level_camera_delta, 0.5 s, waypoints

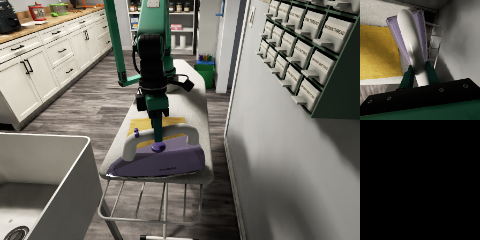R -62 342 406, 1 98 -18, 28 -17 -94, 29. Camera 1389, 0 59 81, 100 0 0

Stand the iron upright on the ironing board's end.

R490541423496540492471
